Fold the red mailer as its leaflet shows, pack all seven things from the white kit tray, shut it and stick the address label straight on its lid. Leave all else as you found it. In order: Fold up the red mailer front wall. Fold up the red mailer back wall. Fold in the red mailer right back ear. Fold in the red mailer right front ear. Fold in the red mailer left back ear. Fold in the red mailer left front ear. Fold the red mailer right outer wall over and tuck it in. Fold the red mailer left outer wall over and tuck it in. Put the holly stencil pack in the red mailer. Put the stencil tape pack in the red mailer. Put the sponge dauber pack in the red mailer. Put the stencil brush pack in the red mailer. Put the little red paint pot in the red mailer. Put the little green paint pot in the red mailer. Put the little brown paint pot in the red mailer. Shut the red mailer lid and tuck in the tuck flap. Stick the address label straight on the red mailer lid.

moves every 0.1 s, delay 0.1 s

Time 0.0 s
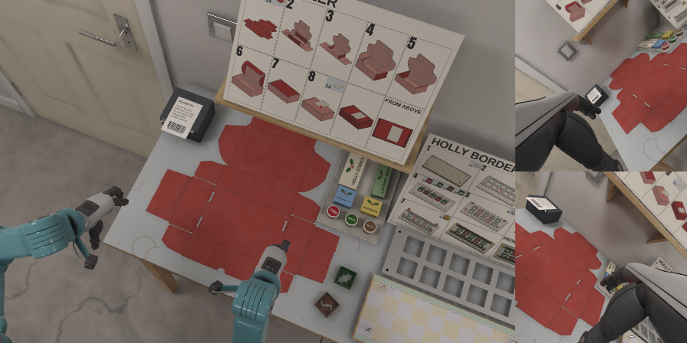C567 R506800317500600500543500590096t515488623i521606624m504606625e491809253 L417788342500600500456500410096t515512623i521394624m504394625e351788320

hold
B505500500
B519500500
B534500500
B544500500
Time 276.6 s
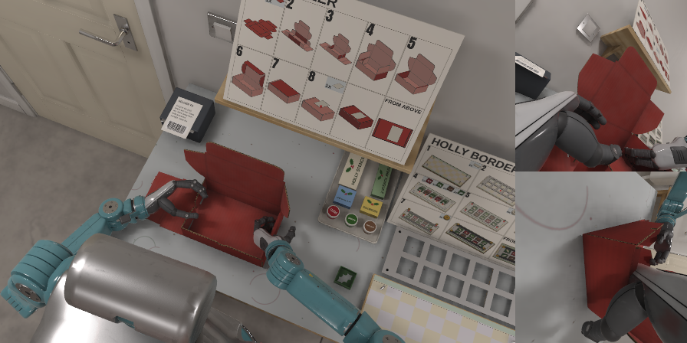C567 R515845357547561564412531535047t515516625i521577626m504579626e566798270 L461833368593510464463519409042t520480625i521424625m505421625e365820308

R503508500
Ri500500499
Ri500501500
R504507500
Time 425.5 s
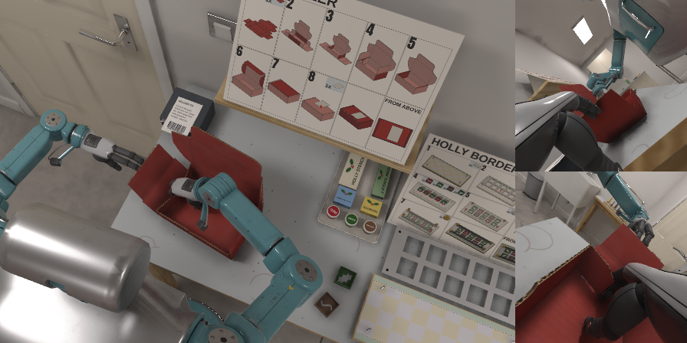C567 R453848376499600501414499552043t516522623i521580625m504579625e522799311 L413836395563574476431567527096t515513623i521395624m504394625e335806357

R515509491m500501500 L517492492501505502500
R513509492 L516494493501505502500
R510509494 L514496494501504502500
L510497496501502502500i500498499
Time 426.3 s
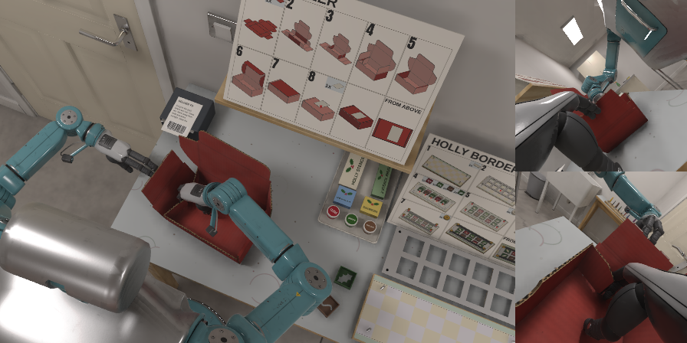C567 R458848372500600501414500552046t515519624i521581625m504580625e526799307 L421832391556578473430563535096t515513623i521394624m504394625e338806360

Li500502500
Li500502501
Li500499500
Li500498500
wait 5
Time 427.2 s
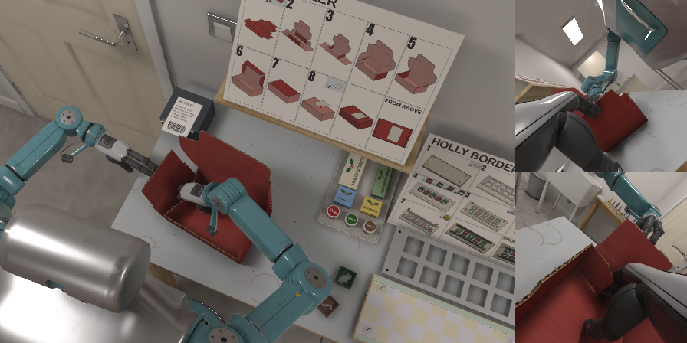C567 R458848372500600500414500552046t515519624i521581625m504580625e526799307 L421832391557578473430563535096t515513623i521395624m504393626e338806360

hold
Lm500500501
hold
Li500499499
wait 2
Li500499500m500500499
Li500500501
hold
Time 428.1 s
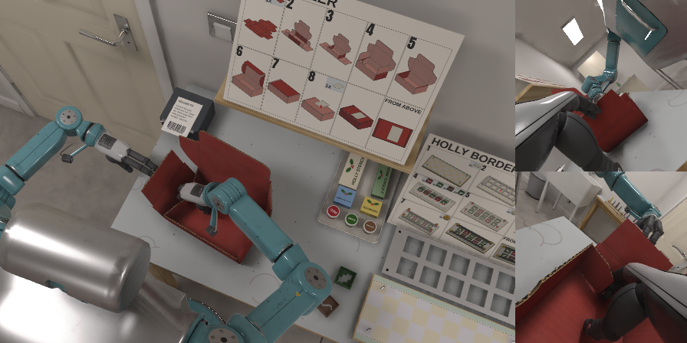C567 R458848372500600500414500552046t515519624i521581625m504580625e526799307 L421832391557578473430563535096t515513623i521394623m504394626e338806360

hold
hold
hold
Li500499499
hold
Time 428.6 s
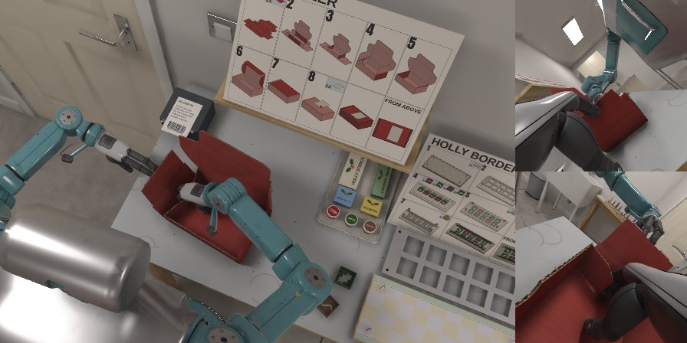C567 R458848372500600500414500552046t515519624i521581625m504580625e526799307 L421832391557578473430563535096t515513623i521395625m504394625e338806360

hold
hold
hold
Lm500499500
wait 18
R506508496501500502500t500503500i500491500m500496500 L503499501500501500500
R509507494503500505500t501516497i499483498m500491499 L505498501500502500500m499499501
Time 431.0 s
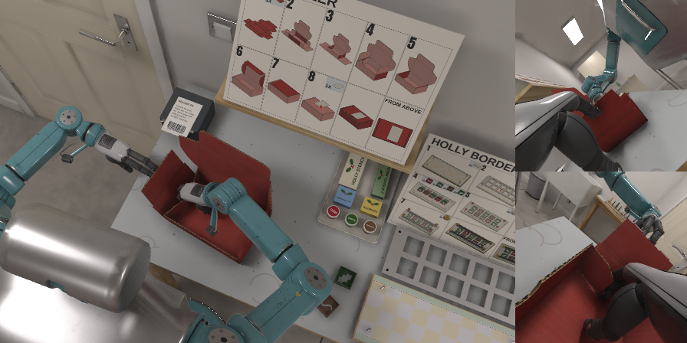C567 R458848372500600500414500552046t515519624i521581625m504580625e526799307 L421832391557578473430563535096t515513623i521398625m504394625e338806360

R511507493503500506500t502528492i499475495m500487498 L508497499500502501500
R509507493502500505500t504534487i499474492m500486496 L509498497500502501500
R507506494t503530487i500480492m500487496 L510498495500502501500
R506503495500500500500t502518492i500487495m500489498 L511497495501503501500m500499499
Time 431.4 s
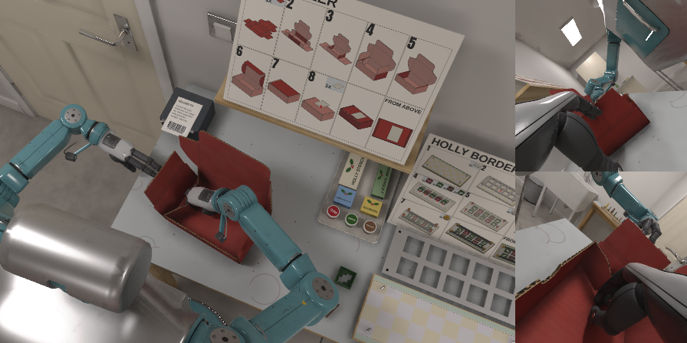C567 R462849370494600504415492551002t517545617i520556621m504567623e530800301 L424831391555578471431563537096t515513623i521398625m503394626e340806362

R504503497496500494500i499485495m500492499 L512497495501503501500
R500502499493500489500t503515493i498484494m500494499 L511498495501502501500m501498499
R499503500494500490500t503516492i499481492m500494499 L506499497500501501500
R501504501t504517491i500481492m500495499
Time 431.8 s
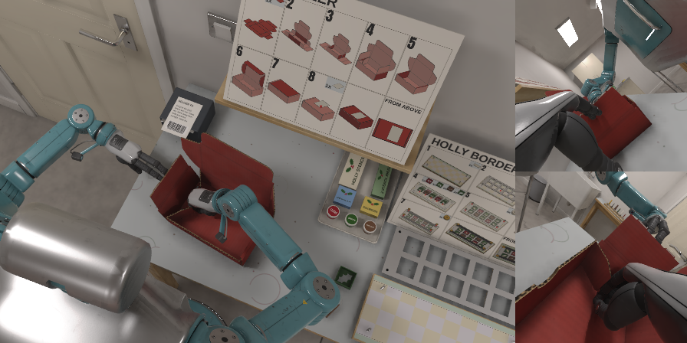C567 R463849369500600500414500551000t515550617i519556622m504556621e530799303 L428830388553579470432561540096t515513623i521398625m504393625e343806363

Rt504516493i503482493m500496500
Rt504513495i501483494
Rt500483508i499507504m500506505
Rt500482508i498511505m500505504 Lm500499499
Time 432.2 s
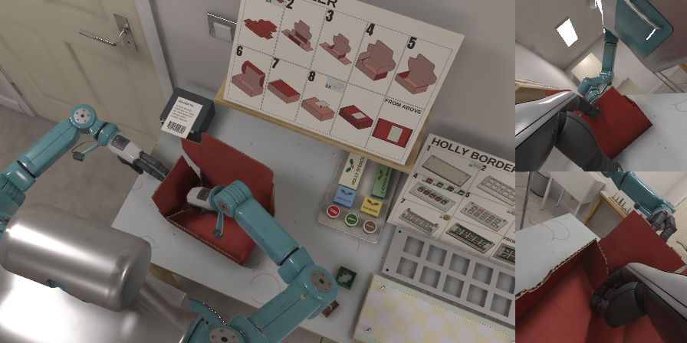C567 R463849369504600498414504552000t515553617i524550622m504555622e529798305 L429830388553579469431561540096t515513623i521398625m505393625e343806363

Rm500505503
hold
Rt502493501i499509502m500504502
Rt502493501i499510502m500505502
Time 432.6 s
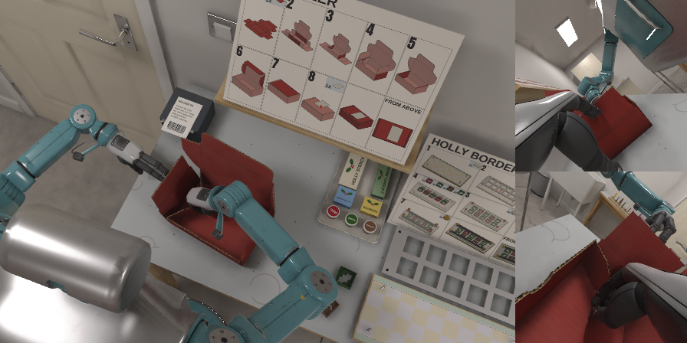C567 R463849369504600498414504551001t514539624i521553624m504557624e529798305 L429830388553579470431561540096t515513623i521398625m505393625e343806363

Rt502493501i499511502 Lm499499500
Rt501494501i500511503m500505502
Rm500505502
Rt500496501i501511503m500506502
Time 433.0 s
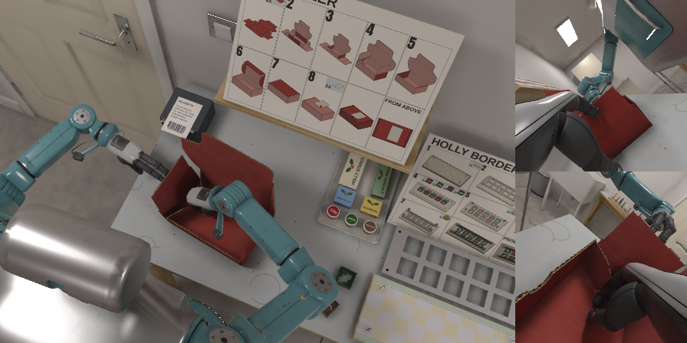C567 R463848369504600498414504552008t516534624i520556624m504558624e529798305 L429830388553579470431561540096t515513623i521398625m504393625e343806363

R501506499499500499500t500491501i501518503m500512502 L501500500m500500501
R504506497499500498500t499485500i501525502m500519502 L503500500500501501500
R506506495499500498500t499480499i500533500m500525501 L505499499501502501500
R507506495t499484499i500539497m500529499 L506499498
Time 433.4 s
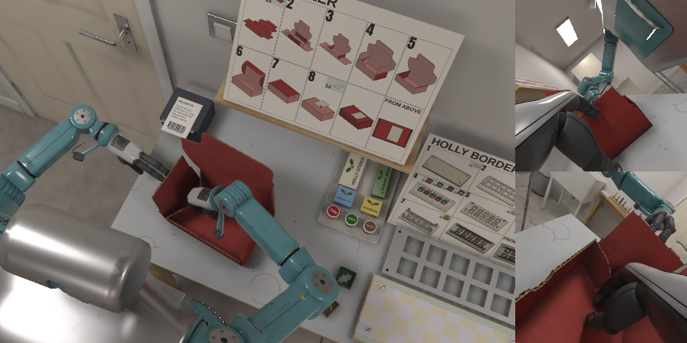C567 R464848368505600498414505552023t516525625i521561624m505565625e530797305 L429830388552580469431561540096t515513623i521398625m504394626e343806363

R507507495t500486500i500541495m500531498 L506499497
R507507495t500487500i500539492m500533495 L506499497
R508506495499500500500t500485500i500532491m500533495 L507499497500500501500
R508504495t500484499i500517495m499534494 L507499497m500499499
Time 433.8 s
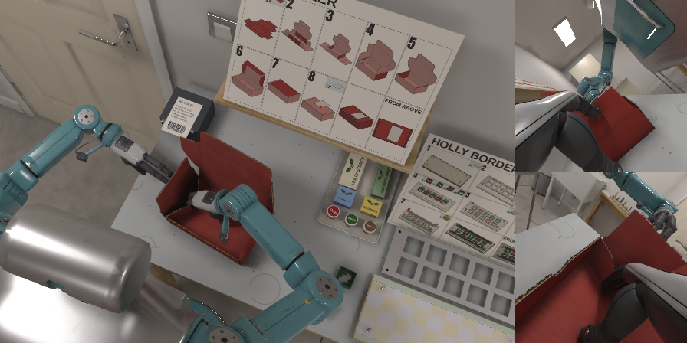C567 R468849366505600498414506552078t515506625i521607620m505591622e532797302 L432829387552580469432560542096t515513623i521398625m504394626e345807364

R508504496500500500500t500486498i501499502m498530494 L507499497501500501500
R508503496i501487507m498518496e506496494 L506499496m500498499
R509500495500500500500i501484508m498509498 L506499496
R509500495500500501500i501487505m499495504 L505500496
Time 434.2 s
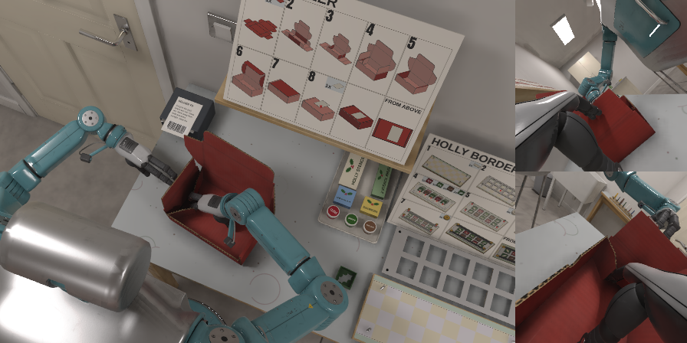C567 R471850364504600498414504551096t515489623i521616620m505629616e535796299 L435829385550581470431559542096t515513623i521398625m504394625e346807364

R507502495501500502500i500491503m500483508 L504500498500500501500
R505504497502500504500i500493502m500479508 L503500499
R503504498502500504500m500480507 L502499499501500501500m501499500
Ri501500500m500489503 L501500499
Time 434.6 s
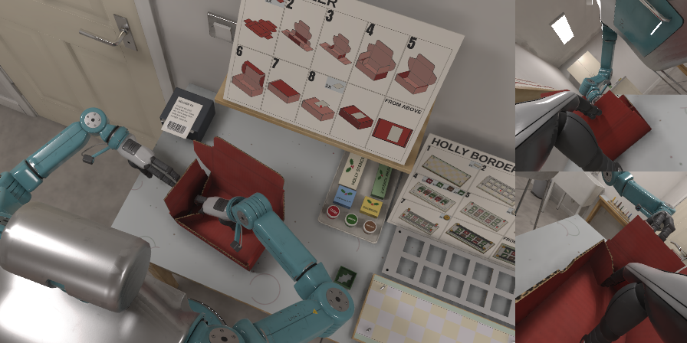C567 R473849363500600501414499551096t515487622i521602625m504616623e537796295 L436829384550581470430558542096t515513623i521398625m504393625e346807364

Rt500502501i500502500
Ri500505499m500495501
Rt500503501i500505498 Lm500500501
Ri500504499m500494501
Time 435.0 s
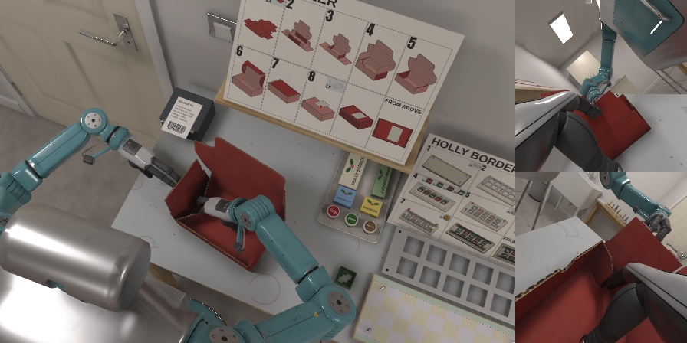C567 R474849363498600502414497551096t515486622i521602626m504609625e538796294 L436829384549582471430557542096t515513623i521398625m505393625e346807364

Ri501504499
Rt500503501i501505498
Rm500494501
Ri500503499m500493501
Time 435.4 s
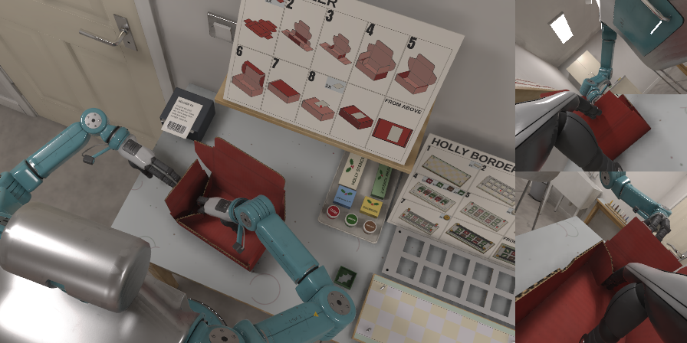C567 R474849363498600502414497551096t515487623i522605625m504608625e538796294 L436829384549582471430557542096t515513623i521398625m505393626e346807364

Rt500504501 Lm499500499
Ri500502499m500493502
Rt500504501
Rt500505501
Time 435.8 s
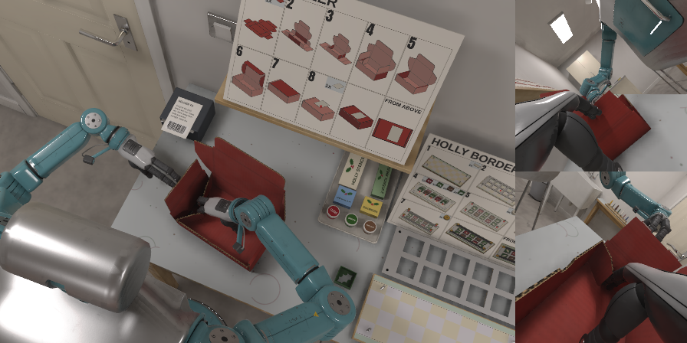C567 R474849363498600502414497551096t515487623i521606624m504607625e538796294 L436829384549582471430557542096t515513623i521397625m504394625e346807364

hold
Rt501505501
Lm500499500
Rt501505501
Rt501505501
Rt501505501
R500505499
Rt500502500
Rm499494501
hold
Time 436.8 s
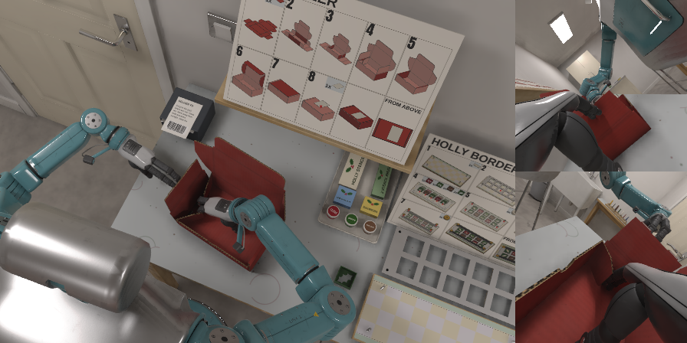C567 R474849363498600502414497551096t516491623i521606624m504606625e538796294 L436829384549582471430557543096t515513623i521397625m504394625e346807364

hold
hold
Ri500499501 Lm501498500
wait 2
Lm500499500
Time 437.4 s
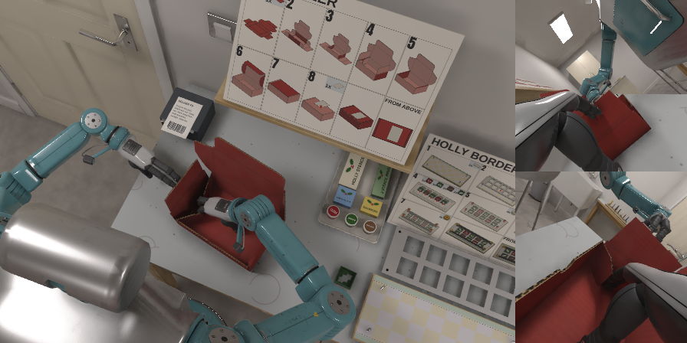C567 R474849363498600502414497551096t515490623i521606624m504606625e538796294 L436829384549582471430557542096t515513623i521397625m505393625e346807364

hold
hold
hold
Rm500495501
hold
Lm499500500
hold
hold
hold
hold
hold
hold
Rm500496501 Lm500500499
hold
hold
Lm501499500
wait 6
R501505499500501501500 L506500502500503500500m500499500
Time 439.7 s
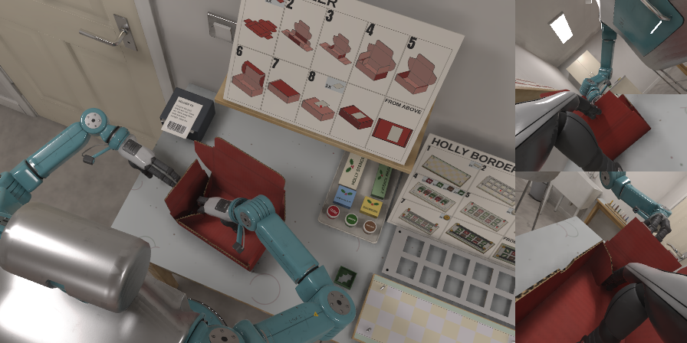C567 R474849363498600502414497551096t515490623i521605624m504606625e538796294 L436829384549582471430557542096t515513623i521396625m504394625e346807364

R502505499501502503500 L512500503500505500500m500499501
R502505499502501505500 L514500500
R502504498503500506500m500500499 L512500496
R502504498503500505500t501503501m500502499 L511500494e503500502
